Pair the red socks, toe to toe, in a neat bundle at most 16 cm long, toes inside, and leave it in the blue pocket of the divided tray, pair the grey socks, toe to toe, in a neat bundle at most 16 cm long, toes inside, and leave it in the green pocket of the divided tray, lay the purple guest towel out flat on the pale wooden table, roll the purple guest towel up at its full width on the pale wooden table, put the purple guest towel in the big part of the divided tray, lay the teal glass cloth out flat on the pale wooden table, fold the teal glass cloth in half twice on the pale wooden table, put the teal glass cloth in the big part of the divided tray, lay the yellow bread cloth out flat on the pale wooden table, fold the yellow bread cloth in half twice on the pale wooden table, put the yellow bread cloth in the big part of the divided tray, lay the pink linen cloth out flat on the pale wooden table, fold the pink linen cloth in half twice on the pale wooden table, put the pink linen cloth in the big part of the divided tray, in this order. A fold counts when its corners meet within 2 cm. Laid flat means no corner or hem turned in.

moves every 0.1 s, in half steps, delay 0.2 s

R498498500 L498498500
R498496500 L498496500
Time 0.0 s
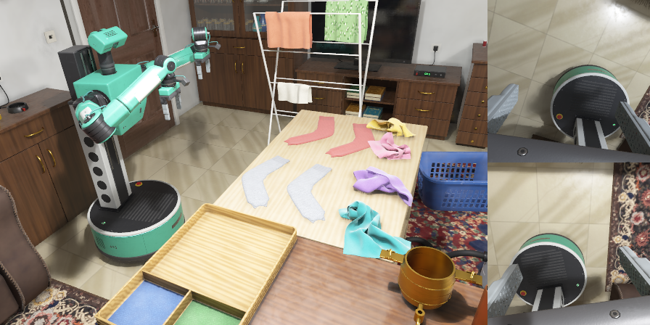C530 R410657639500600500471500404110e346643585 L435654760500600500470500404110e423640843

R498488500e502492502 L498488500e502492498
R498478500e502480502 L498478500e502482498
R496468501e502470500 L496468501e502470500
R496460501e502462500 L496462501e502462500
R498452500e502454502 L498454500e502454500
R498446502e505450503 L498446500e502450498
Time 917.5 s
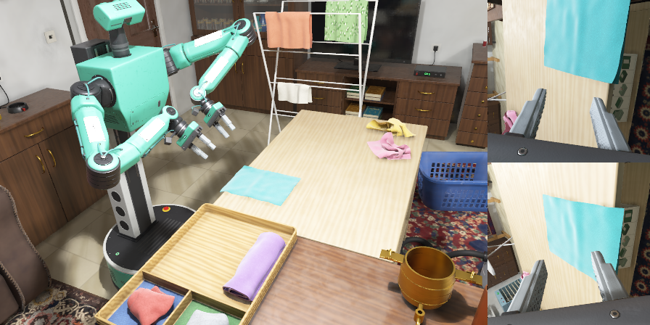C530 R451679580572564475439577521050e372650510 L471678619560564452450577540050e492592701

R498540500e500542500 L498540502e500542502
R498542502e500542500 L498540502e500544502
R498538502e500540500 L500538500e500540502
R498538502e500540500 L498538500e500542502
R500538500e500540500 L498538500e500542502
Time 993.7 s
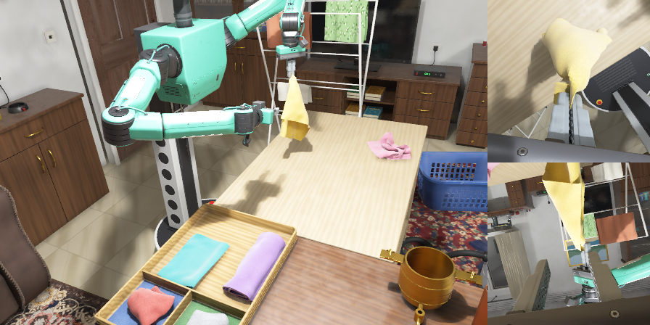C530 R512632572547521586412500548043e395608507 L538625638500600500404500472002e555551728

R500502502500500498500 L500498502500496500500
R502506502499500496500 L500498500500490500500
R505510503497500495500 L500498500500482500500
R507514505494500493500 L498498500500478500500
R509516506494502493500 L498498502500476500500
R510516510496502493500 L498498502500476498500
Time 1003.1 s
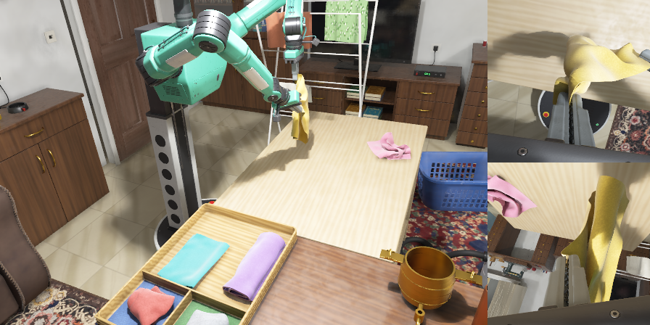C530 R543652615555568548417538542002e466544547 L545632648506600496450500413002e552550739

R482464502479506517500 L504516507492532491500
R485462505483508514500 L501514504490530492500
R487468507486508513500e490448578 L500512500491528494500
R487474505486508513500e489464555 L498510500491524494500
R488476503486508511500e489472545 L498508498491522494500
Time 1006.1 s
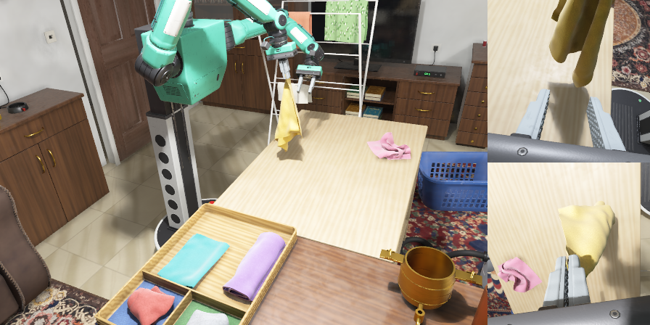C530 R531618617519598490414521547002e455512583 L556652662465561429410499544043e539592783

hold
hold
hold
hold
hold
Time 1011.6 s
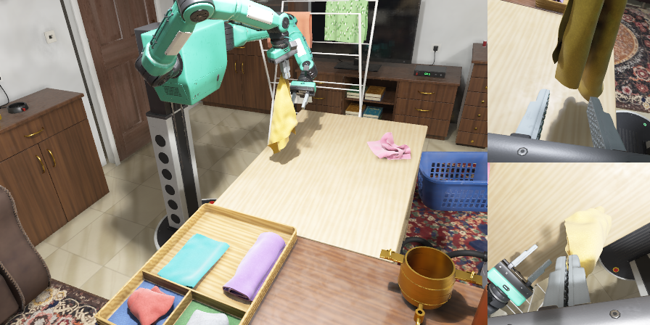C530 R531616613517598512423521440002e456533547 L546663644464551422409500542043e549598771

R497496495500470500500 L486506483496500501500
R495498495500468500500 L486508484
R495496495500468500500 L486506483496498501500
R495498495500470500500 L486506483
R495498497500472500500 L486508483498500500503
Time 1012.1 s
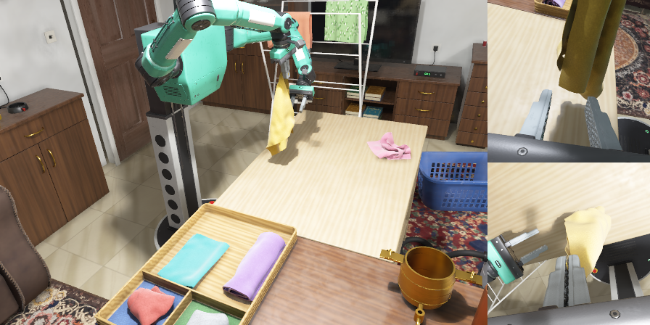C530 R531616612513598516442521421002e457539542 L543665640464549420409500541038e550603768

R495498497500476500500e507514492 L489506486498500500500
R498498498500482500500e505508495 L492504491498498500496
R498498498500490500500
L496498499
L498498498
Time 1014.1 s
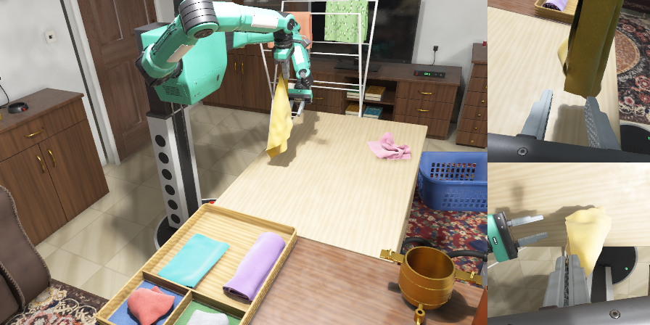C530 R531616611509598519461521410002e459542540 L541667637465547419408501540037e551604766

hold
hold
hold
hold
hold
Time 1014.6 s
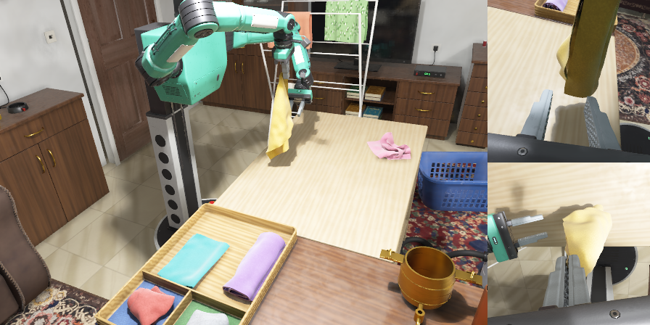C530 R531616611509598519461521410002e459542540 L541667637465547419408501540037e551604766

hold
hold
hold
hold
hold
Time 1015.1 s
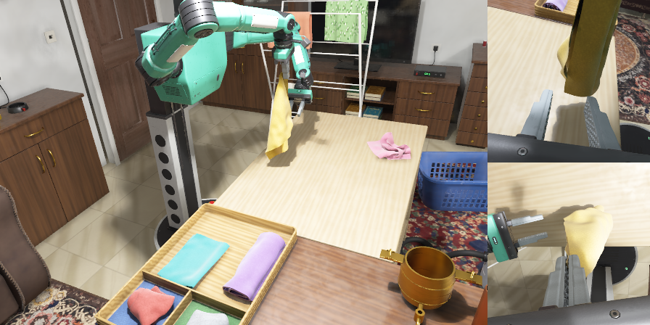C530 R531616611509598519461521410002e459542540 L541667637465547419408501540037e551604766

hold
hold
hold
hold
hold
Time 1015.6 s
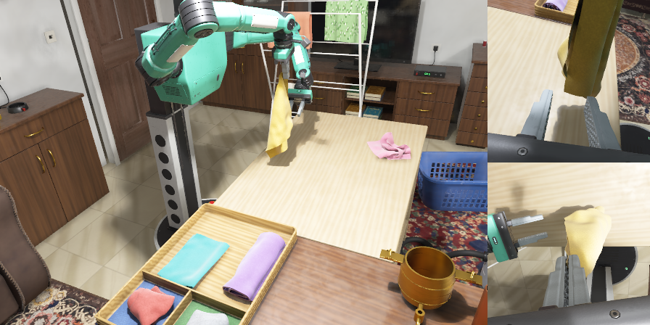C530 R531616611509598519461521410002e459542540 L541667637465547419408501540037e551604766

hold
L496498489500500500503
L495500477498500500497
L492502465497502503500
L491504459e514530468
L487506458496500501500e513530466
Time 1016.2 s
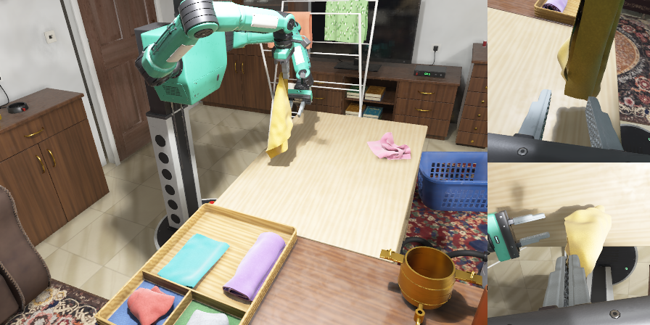C530 R531616611509598519460521410002e459542540 L540668634464546419408500540034e553606763

L483508461496500501496
L483512461
L483516461
L483514469
L485510479
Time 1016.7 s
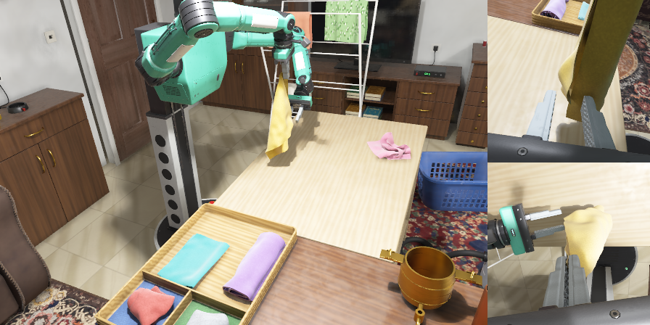C530 R531616611509598519461521410002e459542541 L537670623463544418409500541030e556612753

L492504490
L495500497500498500503
L498498500500500500503
L498498500500500500496
hold
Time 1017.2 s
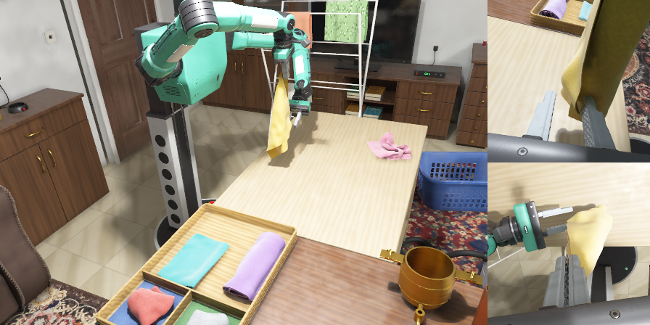C530 R531616611509598519461521410002e459542541 L535673619463543418409500541033e557613751

hold
hold
hold
hold
hold
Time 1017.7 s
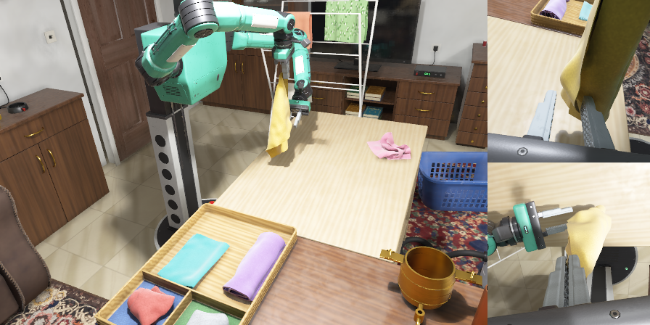C530 R531616611509598519460521410002e459542540 L535673619463543418409500541028e557613751

hold
hold
hold
hold
hold
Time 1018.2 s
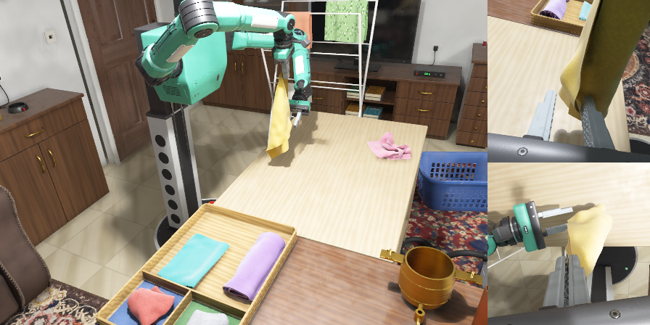C530 R531616611509598519461521410002e459542540 L535673619463543418409500541028e557613751

L498498498500500500486
hold
hold
hold
hold
hold
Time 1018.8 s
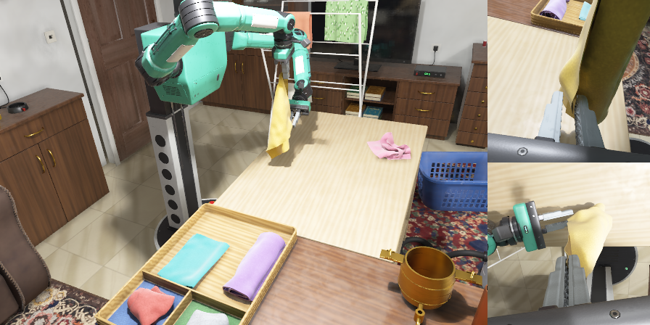C530 R531616611509598519461521410002e459542540 L536672619463543418409500541014e557613751

hold
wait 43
L498498500500500498493
L498498500500500498493
L496498501500500500495
hold
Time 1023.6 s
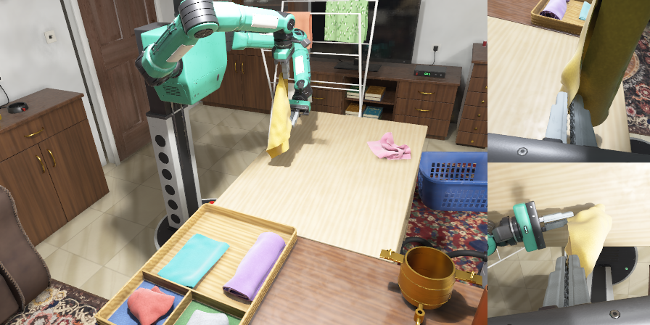C530 R531616611509598519461521410002e459542540 L536673619463543418409500541005e557613751

hold
L498498498
hold
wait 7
R494498493500506498500 L500494502503500497500
R491498486500512498500 L505490505507500494500
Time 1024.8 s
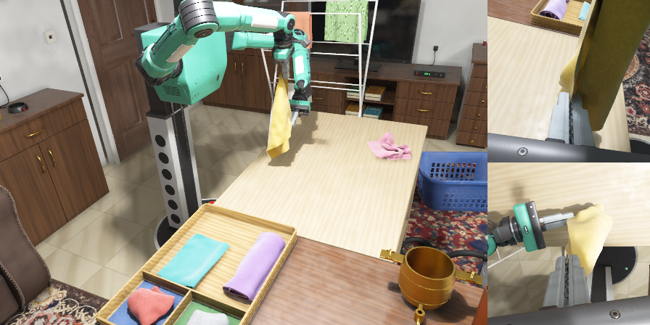C530 R531616611509598519461521410002e459542540 L535672619463543418409500541002e557613751

R489498476500520500500 L509484506512498491500
R489498470502526500500 L514482509516498490500e517420476
R491500467502530500500 L515478511518500488500
R493502467500532500500 L517478511518500488500
R493500469498530500500 L514478509518498488500
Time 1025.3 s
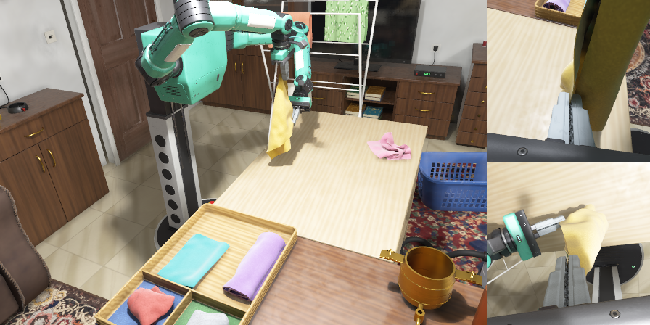C530 R529616606512598518447521418002e453540538 L538670621467553422408502540002e560597747

R494498471500530498500e480486500 L514476507518498490500
R496498472500532498500 L514474507520498488500e499422467
R496500472500532500500 L516476507520498488500e496434472
R498500474500530500500 L516476507518498488500e497442474
R500500473500530498500 L517474504518500488500e495450477
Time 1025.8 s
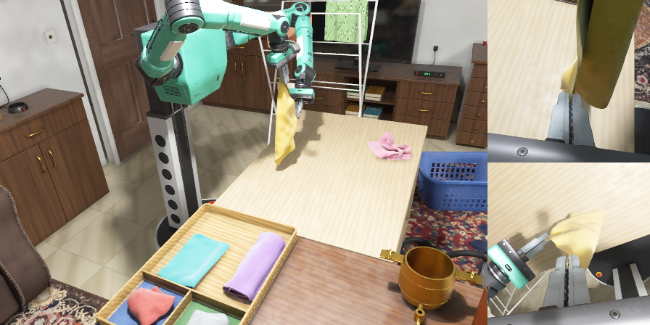C530 R529617599517598513426521436002e448537538 L543664624474568431408505539002e561576740

R500504473500532498500 L517472504517500486500e493454479
R498508474502532498500 L517474504517498486500e492464483
R500506473502530498500 L519472504516498486500e495472487
R502508473500530498500 L519474504517498486500e497480488
R505512474500530498500 L521472504517500486500e498486490
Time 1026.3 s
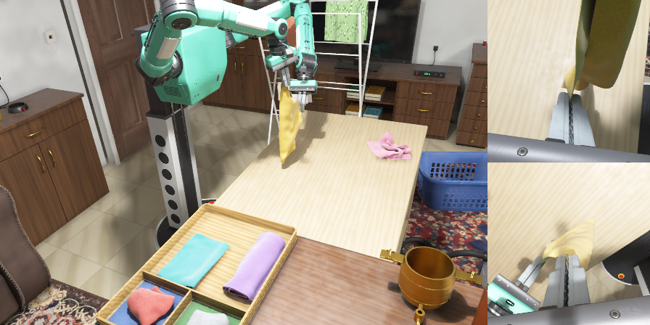C530 R529618592521597509412523459002e444534538 L548657625483580442408509539002e559565736

R505514476500530498500 L521474502517500486500e499492488
R503514477502530498500 L518474500516498486500e501494487
R503514477502532498500e505508497 L516472501516498486500e501496485
R503514477500532498500e510518488 L516472499517500484500e502494481
R504514479500530498500e510516492 L518472496517500484500
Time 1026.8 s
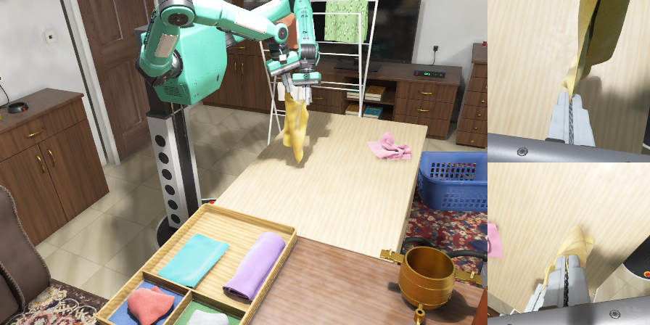C530 R531621585524597503404524484002e444532539 L554651625494589455409514540002e558562734

R506512480500530498500e511514494 L518470496517500484500
R506516480500530498500e513520493 L516470497517500484500
R506514480500530498500e515516495 L516470497519500484500
R508514482499530496500e515516495 L515470495519500482500
R509514484499532496500e519522492 L515470495517500482500
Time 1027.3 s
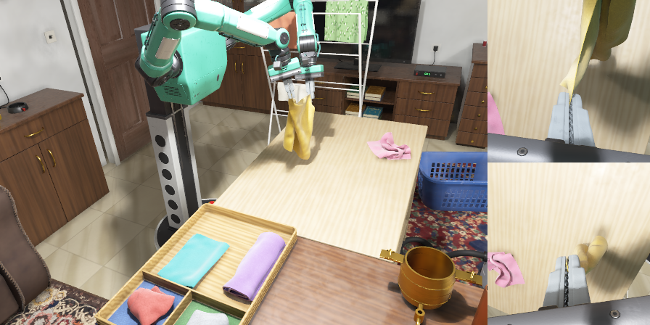C530 R532626580525597496404525511002e446536537 L559644625506595469412520543002e556554726

R509516484500532498500 L515470495517500482500
R509514484500530498500 L515468495519500484500
R509518484498528498500e521514502 L513468493517500484500
R508514488498524498500e520522496 L511472494514500487500
R507508492500518498500e515522493 L509478494510500490500
